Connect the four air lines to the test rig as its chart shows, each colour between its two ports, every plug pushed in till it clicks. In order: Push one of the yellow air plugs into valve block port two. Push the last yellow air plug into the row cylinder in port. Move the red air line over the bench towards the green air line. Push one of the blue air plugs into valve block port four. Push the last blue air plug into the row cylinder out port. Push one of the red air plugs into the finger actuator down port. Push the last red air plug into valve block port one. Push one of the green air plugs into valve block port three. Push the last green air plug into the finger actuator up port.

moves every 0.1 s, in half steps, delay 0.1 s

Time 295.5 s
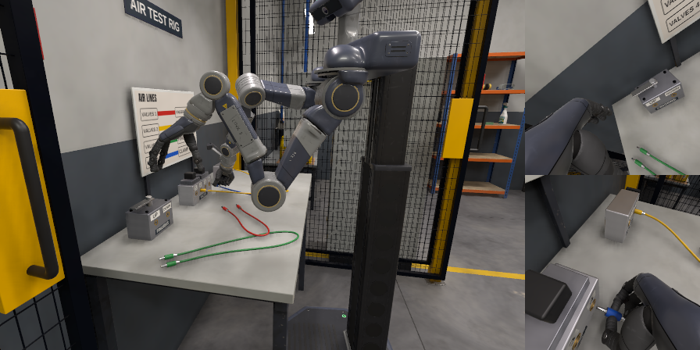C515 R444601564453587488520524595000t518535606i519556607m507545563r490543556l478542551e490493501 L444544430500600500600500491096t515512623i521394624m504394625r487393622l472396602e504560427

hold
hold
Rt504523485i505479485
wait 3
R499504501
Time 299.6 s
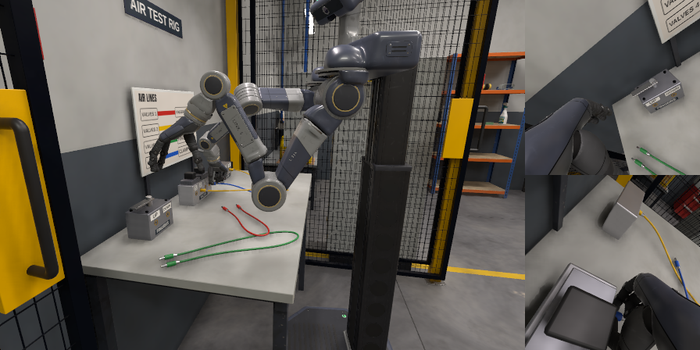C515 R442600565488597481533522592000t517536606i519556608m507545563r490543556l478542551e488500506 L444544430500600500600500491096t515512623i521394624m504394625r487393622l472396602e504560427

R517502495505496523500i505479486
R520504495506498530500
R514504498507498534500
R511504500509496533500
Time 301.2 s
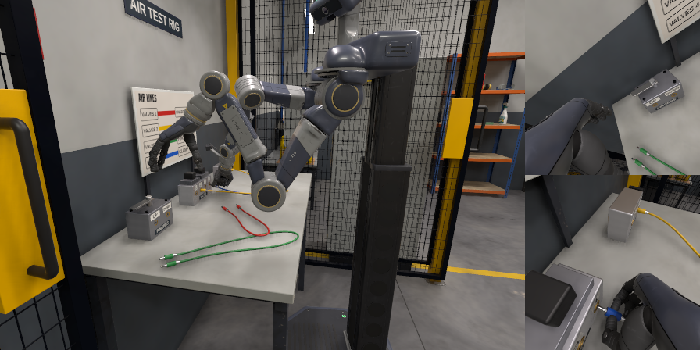C515 R442602565453587487519525595000t518536605i518557608m507545563r490543556l478542551e490494502 L444544430500600500600500491096t515512623i521394624m504394625r487393622l472396602e504560427

R499492501495500483500e505518487
R501490501494502476500e505522487
R503490500494502470500e499518501
R501490499494500470500e492510515
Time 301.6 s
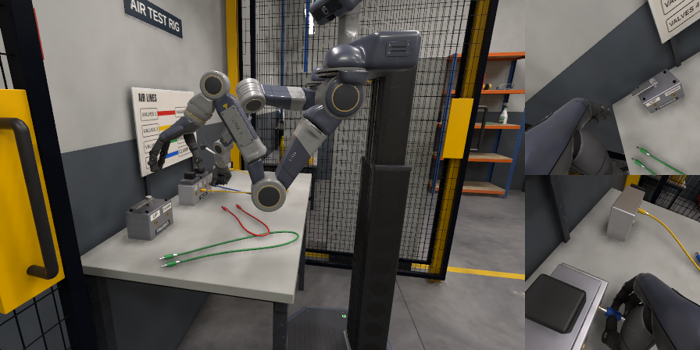C515 R442601565466593484524525594000t518536605i518557608m507545563r490543556l478542551e490497499 L444544430500600500600500491096t515512623i521394624m504394625r487393622l472396602e504560427

R501492501494500473500e491512519
R500492503495500477500e491514519
R500494503496500487500
R499496501
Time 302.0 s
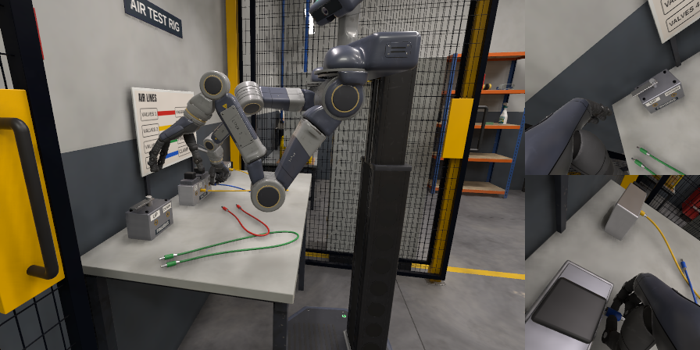C515 R443600565484597481529523593000t518536605i518557608m507545563r490543556l478542551e489499502 L444544430500600500600500491096t515512623i521394624m504394625r487393622l472396602e504561427

R497498500500500500500
R496498501
R494498503i505478484
R494498503
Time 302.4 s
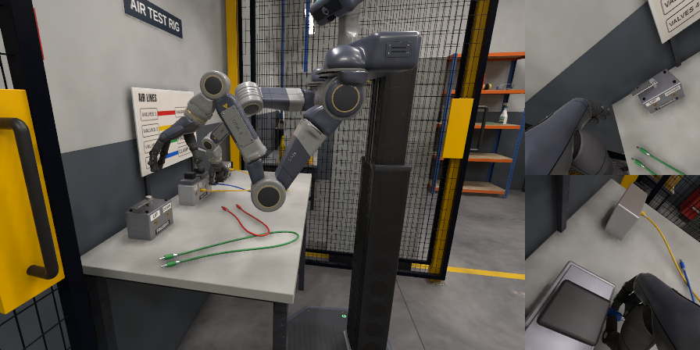C515 R442600565485597480529523593000t518536605i518557608m507545563r490543556l478542551e489500503 L444544430500600500600500491096t515512623i521394624m504394625r487393622l472396602e504561427

hold
R496498501
hold
hold
R500498500
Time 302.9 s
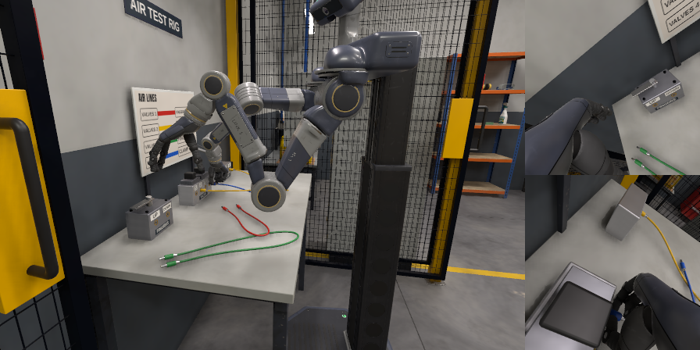C515 R442600565485597480529523593000t517536605i519557608m507545563r490543556l478542551e489500504 L444544430500600500600500491096t515512623i521394624m504394625r487393622l472396602e504561427

R503498500
R504498499
R507496499
hold
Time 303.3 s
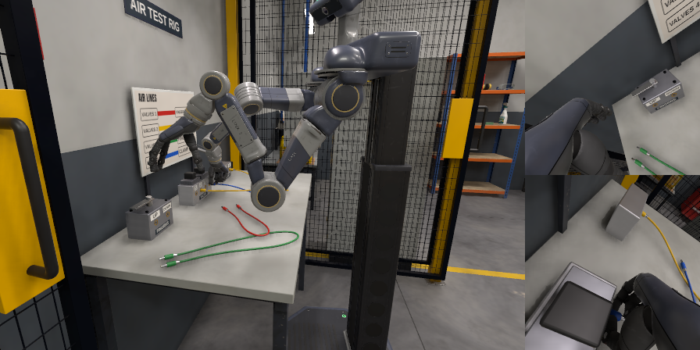C515 R442600565484597481529523593000t518536605i519557608m507545563r490543556l478542551e489500503 L444544430500600500600500491096t515512623i521394624m504394625r487393622l472396602e504561427

R504496499
R503496500
R500496500
R499496501
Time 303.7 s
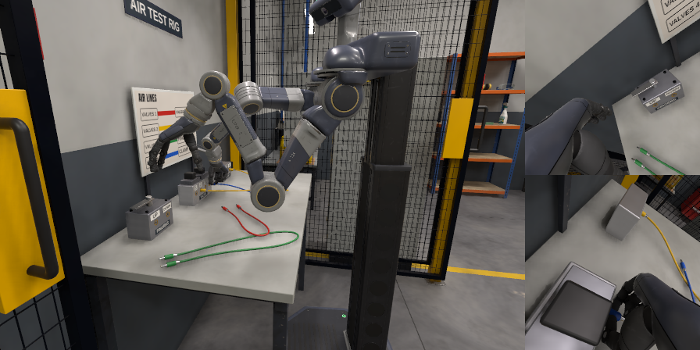C515 R442600565485597480529523593000t518536605i519557608m507545563r490543556l478542551e489499503 L444544430500600500600500491096t515512623i521394624m504394625r487393622l472396602e504561427

R496494501
hold
hold
hold
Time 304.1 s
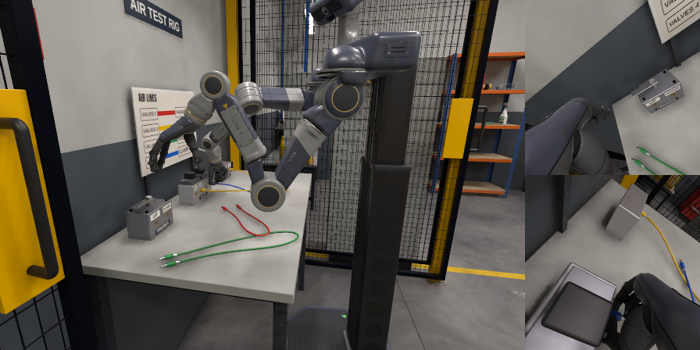C515 R442600565485597480529523593000t518536606i519557608m507545563r490543556l478542551e489500503 L444544430500600500600500491096t515512623i521394624m504394625r487393622l472396602e504561427

R494496503
R490496504
R487496504
R484496504
R481496503
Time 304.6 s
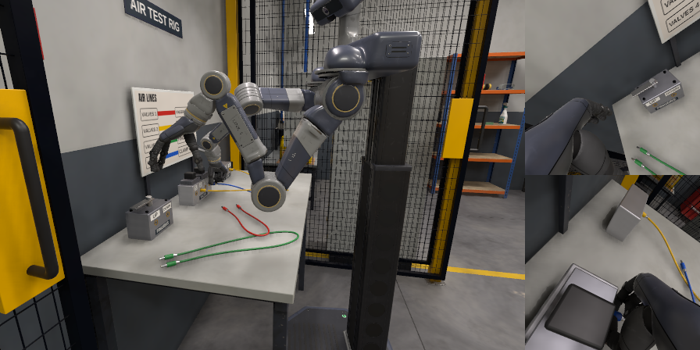C515 R441600565485597480529523593000t517536605i519557608m507545563r490543556l478542551e488500504 L444544430500600500600500491096t515512623i521394624m504394625r487393622l472396602e504561427

R479496503
R477496502
R479494503
R487496501
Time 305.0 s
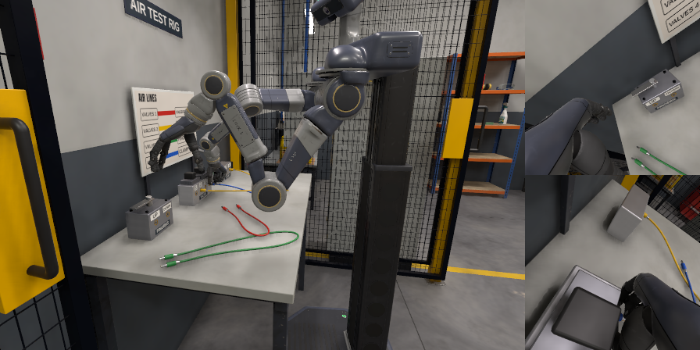C515 R440600565485597481530523593000t516537605i518557608m507545563r490543556l478542551e488501505 L444544430500600500600500491096t515512623i521394624m504394625r487393622l472396602e504560427

R499496499
R507494496
R512494495
R512496495
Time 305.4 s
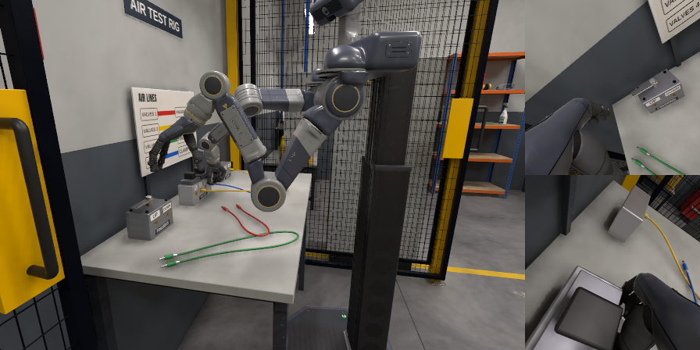C515 R440600565484597481529523593000t518536605i519557608m507545563r490543556l478542551e488501504 L443544430500600500600500491096t515512623i521394624m504394625r487393622l472396602e504560427

R510496496t504521486i505478483
hold
hold
R507496499t503517490i504482488
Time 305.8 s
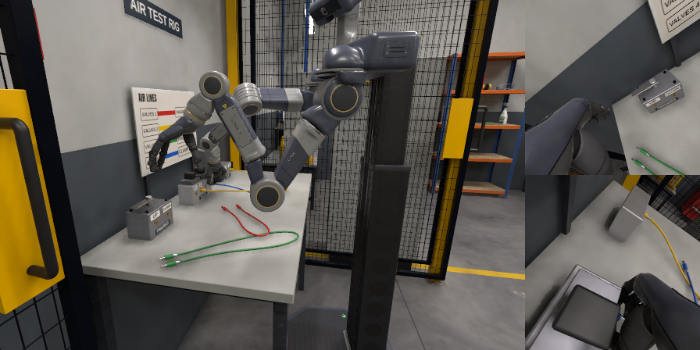C515 R440600565484597480528523593000t519536606i519557608m507545563r490543556l478542551e488500504 L443544431500600500600500491096t515512623i521394624m504394625r487393622l472396602e504561427

R506496500t501506497i501493497
R506494500t500499500i500501500
R507488499t500498500i500502500
R516472499500502500500t500497501i500503499
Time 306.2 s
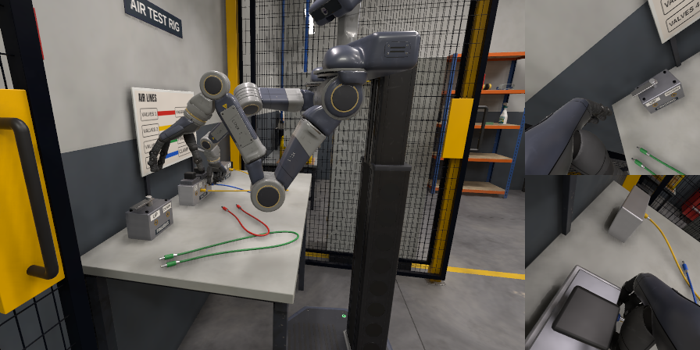C515 R440600565484597480528523593001t519535606i518558609m507545563r490543556l478542551e488500504 L444544430500600500600500491096t515512623i521394624m504394625r487393622l472396602e504561427

R523454501501506501500t500495501i500503499
R546438512504518502500t499494501i499507499m500499505r500498504l500498504
R570432526507530502500t499496500m500498507l500499503
R586444538510540505500t499498499m500498507r500498507l501498506
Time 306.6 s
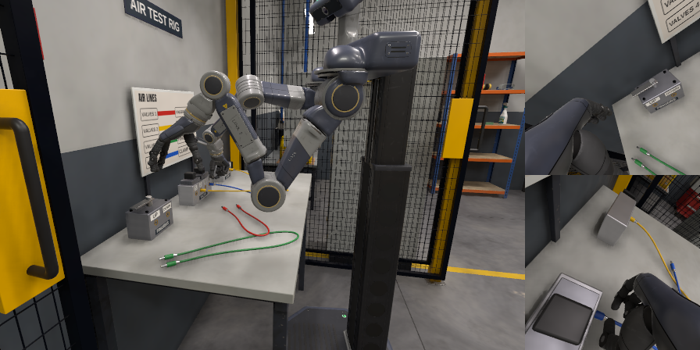C515 R446590566483597483534522591008t519530607i518562608m507544564r490543557l478541551e490492500 L444544430500600500600500491096t515512623i521394624m504394625r487393622l472396602e504561427

R596462545513548505500i500501500m500500506r500500504l501500503
R597478552514552503500r500500504l500500503
R594488555515554502500m500501503r500500502l500500502
R591498555516554499500r500500502
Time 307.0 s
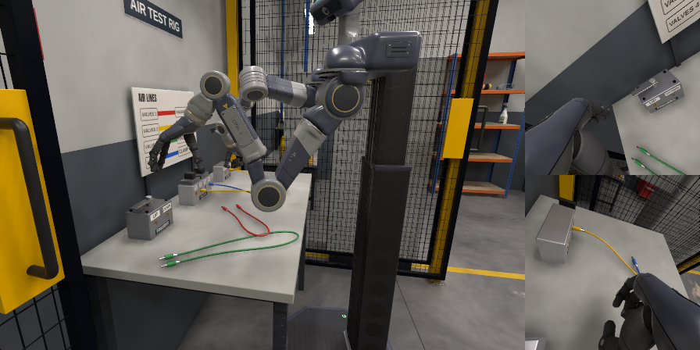C515 R465581576476597499563517576011t518528606i517566608m507543573r490541563l478540557e493488496 L444544430500600500600500491096t515512623i521394624m504394625r487393622l472396602e504561427

R590504556516552499500r500500502
R588512555516552496500l500500501
R587518556514552495500r500499501
R587528559514552495500
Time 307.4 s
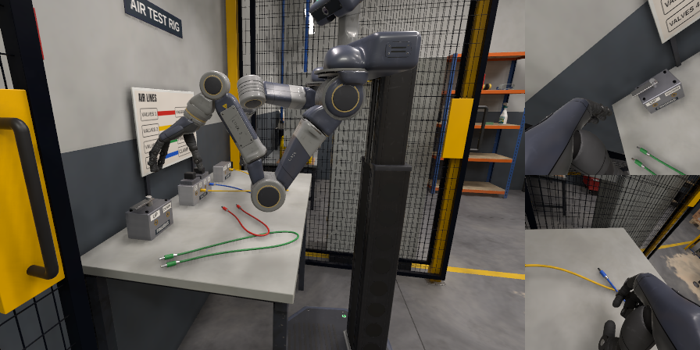C515 R485582589480596520588509546011t518528606i518566608m507543574r490541566l478540558e491496499 L444544430500600500600500491096t515512623i521394624m504394625r487393622l472396602e504561427

R588536563514550495500l501499501
R578550564512544495500
R563560559509534495500
R541556544504520496500
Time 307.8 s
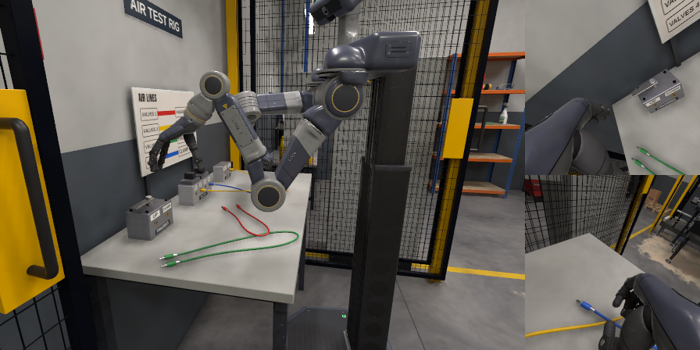C515 R503590603494594535599502511011t518528606i518566608m507543574r490540566l479539560e486509512 L444544430500600500600500491096t515512623i521394624m504394625r487393622l472396602e504561427

R517544528501510499500
R505522512
hold
R501498499
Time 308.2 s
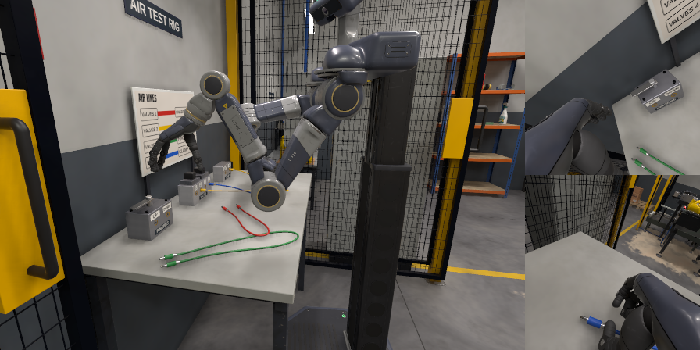C515 R509600611500593537600500501011t518528606i518566608m507543574r490540566l479539560e486517522 L444544431500600500600500491096t515512623i521394624m504394625r487393622l472396602e504561427

hold
hold
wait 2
R500498500
hold
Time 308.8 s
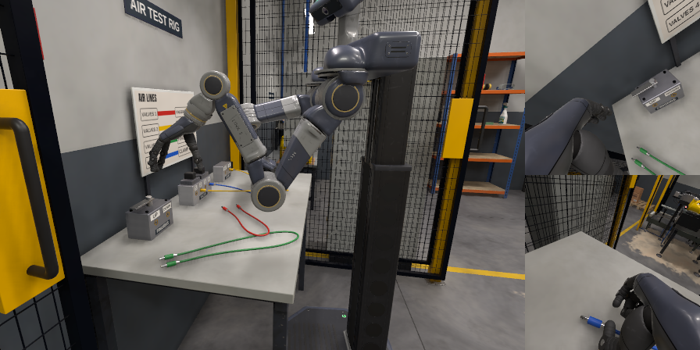C515 R509600611500593537600500501011t518528606i518566608m507543574r490540566l479539560e486517522 L444544430500600500600500491096t515512623i521394624m504394625r487393622l472396602e504561427

hold
R501500499
hold
R500512506500498500500
R497532514500496500500
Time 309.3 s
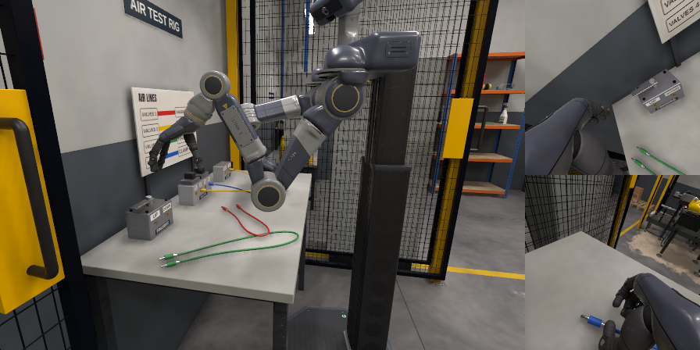C515 R508600611500593537600500501011t518528606i518566608m507543574r490540566l479539560e486517522 L444544430500600500600500491096t515512623i521394624m504394625r487393622l472396602e504561427

R495542521
R499540523
R501530518
R501520507
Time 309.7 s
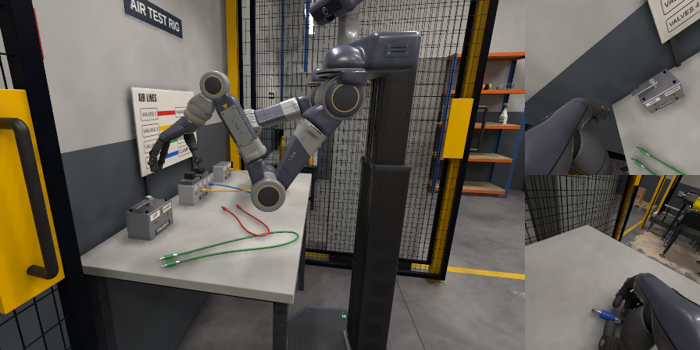C515 R507609615499593537600500503011t518528606i518566608m507543574r490540566l479539560e487523527 L444544431500600500600500491096t515512623i521394624m504394625r487393622l472396602e504561427

R500512500
R501508499
R501506499t499500501
hold
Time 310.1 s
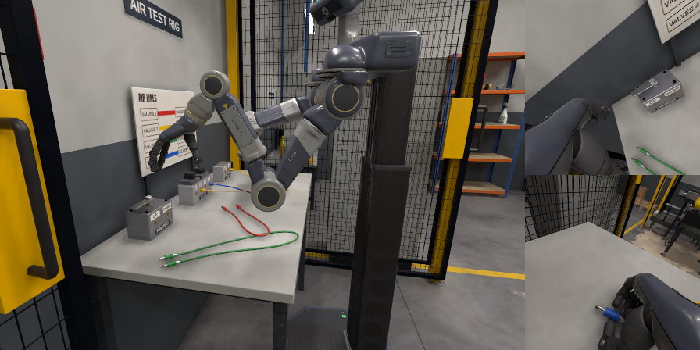C515 R507611616499593537600500503011t518528606i518566608m507543574r490540566l479539560e487525528 L444544430500600500600500491096t515512623i521394624m504394625r487393622l472396602e504560427

Ri500499500
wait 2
R501504501501500499500t499505500i500495500
R503504503
R503504503i501495500
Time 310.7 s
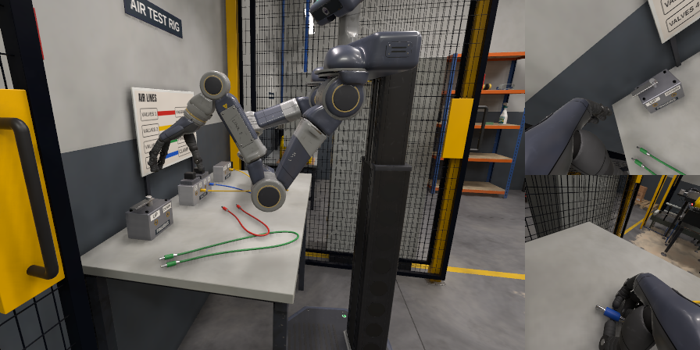C515 R507611616499593538600500503009t518530607i518563608m507543574r490540566l479539560e488525528 L444544430500600500600500491096t515512623i521394624m504394625r487393622l472396602e504561427

Ri501495500
Rt500503500i501495500
Rt500503500i500495500
Rt500501500i500499500
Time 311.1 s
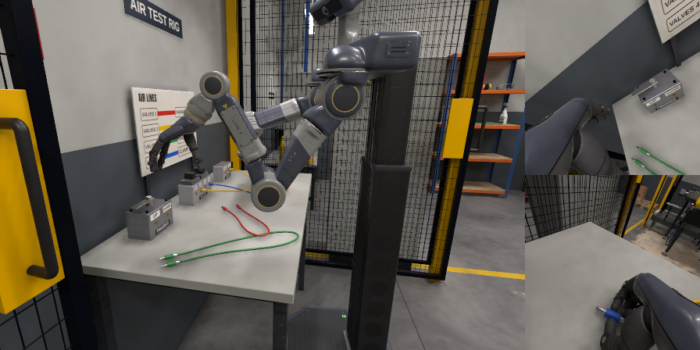C515 R506611616498593538600500503004t518532607i519557608m507543574r490540566l479539560e487525528 L444544430500600500600500491096t515512623i521394624m504394625r487393622l472396602e504561427

Rt501509496i502491495m500500499r500500499l500500499
R506504500t502518490i504484489m500500497r500500497l500500497
Rt503524485i505478484l501500497e512528489
Rm500500497r500500497e524550478
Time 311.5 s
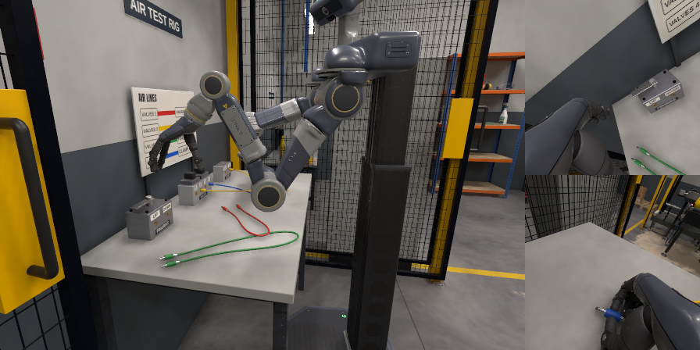C515 R507611616499593538600500503000t518534605i519555607m507544572r490540564l479539558e488526529 L444544430500600500600500491096t515512623i521394624m504394625r487393622l472396602e504561427

Rm500500497r500500497l501501497e529558476
Rt503523486i505479485m500500497e532558482
Rm500500497r500500497l500500498e536558486
R503502500m500500497r500500497l500500498e540558490
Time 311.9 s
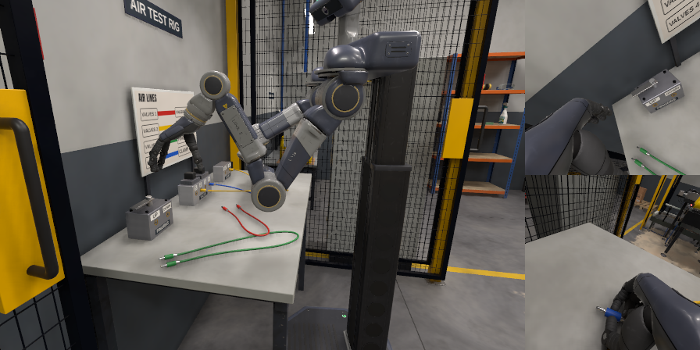C515 R507611616499593538600500503000t518535605i519556607m507544568r490540561l479540555e493537524 L444544430500600500600500491096t515512623i521394624m504394625r487393622l472396602e504561427

Re541558495
R503500500i505478484m500500497r500501498l500501498e538550497
R500490500499498501500e521526497
R496478501500494503500
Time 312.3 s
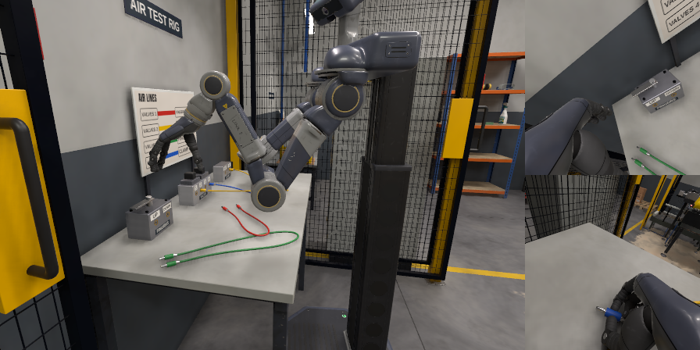C515 R507611616500593537600499503000t518535606i519556607m507544565r491540558l479540552e502549522 L444544430500600500600500491096t515512623i521394624m504394625r487393622l472396602e504561427

R486464502501484504500t503521487i505479486m500501498r499501499l500501499
R474460502501472504500t502517490i504483489m500501498r499501498
R464466503501462507500t501513494i503486493m500501498l500501498
R459474505500458508500t501511495i503488494m500501499r500501498
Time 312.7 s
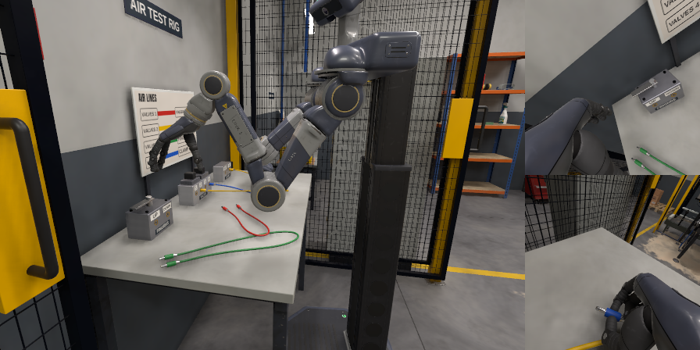C515 R502604617491592537598503518000t518535606i519556608m507545563r490541557l478541551e502549518 L444544430500600500600500491096t515512623i521394624m504394625r487393622l472396602e504561427

R457482507500456508500r500502499
R457486507500454508500i503487492
R457490507498454510500
R457492507497454508500
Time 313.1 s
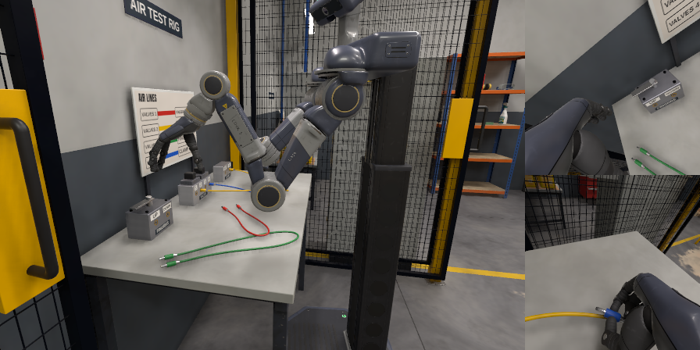C515 R492600618473592530586509550001t518534606i518556609m507545562r490543555l478542550e504548513 L444544430500600500600500491096t515512623i521394624m504394625r487393622l472396602e504561427

R456494505497454508500e504504502
R454496507495454510500t501513493i503487492m500500501l500500501e502506509
R454498507494454508500t502516491i504485490
R452498506495454507500t502518489i504483488
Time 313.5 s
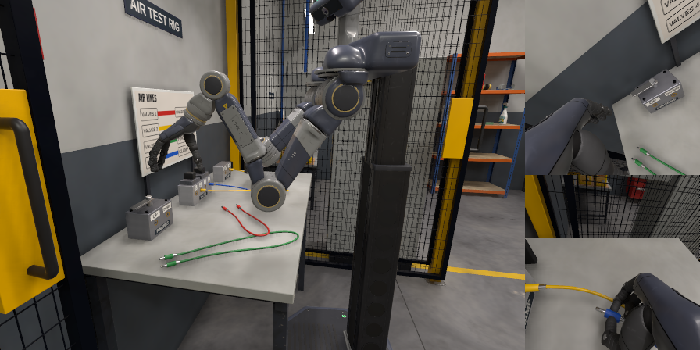C515 R481599619459590515563516576001t518534606i518556609m507545562r490543555l478542550e504549514 L444544430500600500600500491096t515512623i521394624m504394625r487393622l472396602e504560427

R447500508495454507500t502520488i504481486
R446504509493456507500t503522486i505479484
R446506509494460505500t503524485i505477483
R447508508496468504500
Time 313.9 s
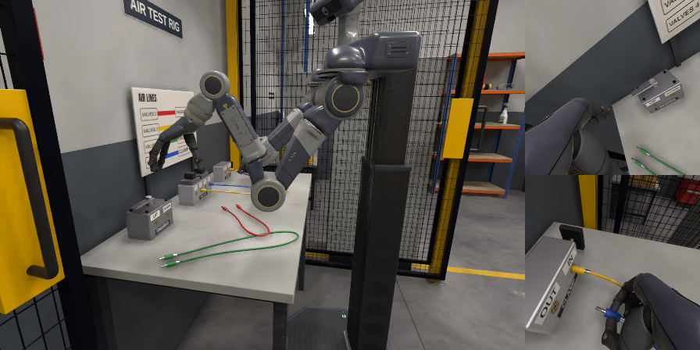C515 R468600620453588496534522591001t518535606i519555608m507545563r490543555l478542551e503549520 L444544430500600500600500491096t515512623i521394624m504394625r487393622l472396602e504561427

R457510507497480503500
R470510506499490501500t503524484
R486506502499496501500t503522486i505479484
Rt502520488i504481486
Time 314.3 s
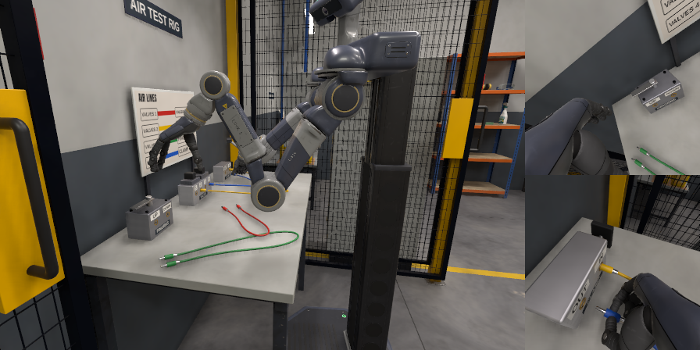C515 R460602621453588487521525595001t518535606i519555609m507545563r490543556l478542551e501549527 L444544431500600500600500491096t515512623i521394624m504394625r487393622l472396602e504561427

Rt502515491i503485490m500500499
Rt501512494i502488493
hold
hold
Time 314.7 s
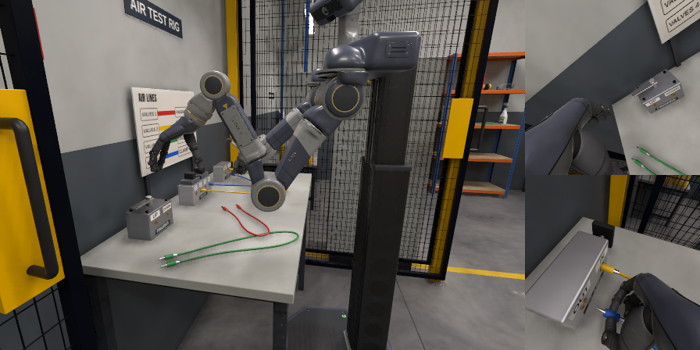C515 R460602621453587487521525595001t518534607i521555609m507545562r490543556l478542551e501548527 L444544430500600500600500491096t515512623i521394624m504394625r487393622l472396602e504561427

hold
R503500497
hold
Rt503513493m500500501
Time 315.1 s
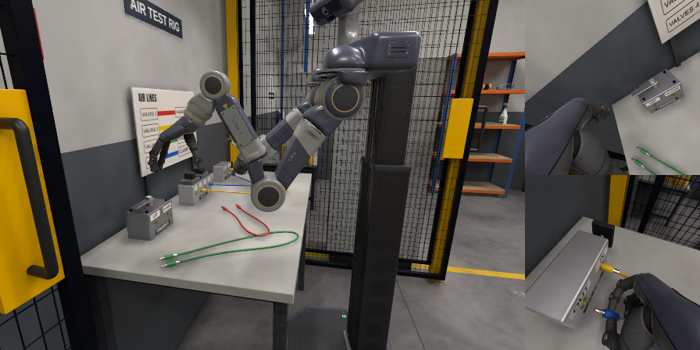C515 R460603621453587487521525595001t517534607i523555609m507545562r490543556l478542551e501548527 L444544431500600500600500491096t515512623i521394624m504394625r487393622l472396602e504561427

Rt503514492i499487491
R503498500t503513493i498488492
hold
hold
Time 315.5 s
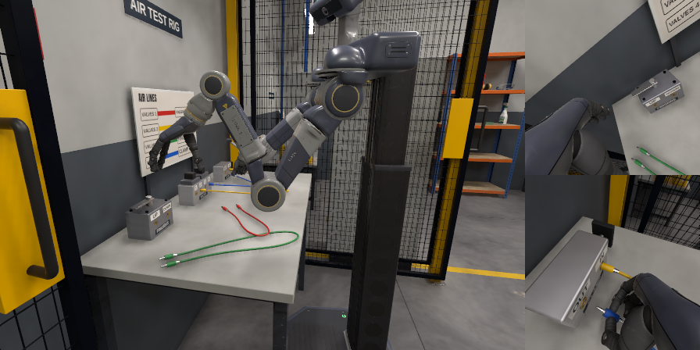C515 R460603621453587487521525595001t518534607i520555609m507545563r490543556l478542551e501549527 L444544430500600500600500491096t515512623i521394624m504394625r487393622l472396602e504561427

hold
hold
hold
hold
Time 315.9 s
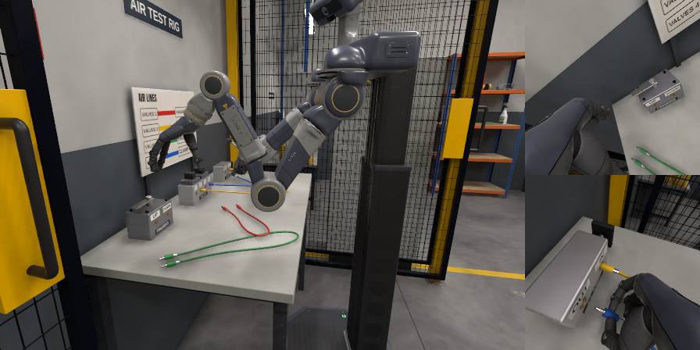C515 R460603621453587487521525595001t518534607i521555609m507545563r490543556l478542551e501549527 L444544430500600500600500491096t515512623i521394624m504394625r487393622l472396602e504561427

hold
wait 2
Rt503513493
Rt503514492i500487491
Rt503513493i500488492
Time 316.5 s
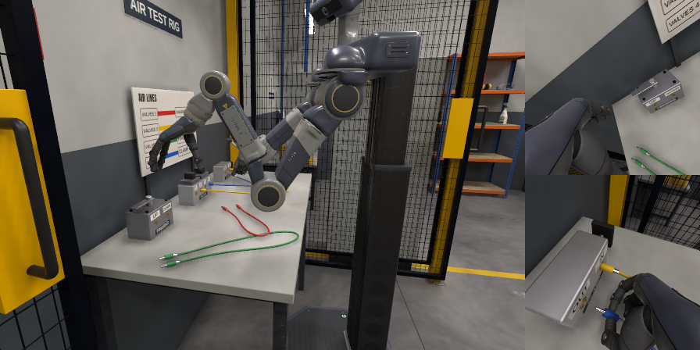C515 R460603621453587487521525595001t518534607i521555609m507545563r490543556l478542551e501549527 L444544430500600500600500491096t515512623i521394624m504394625r487393622l472396602e504561427

hold
hold
Ri503489493
hold
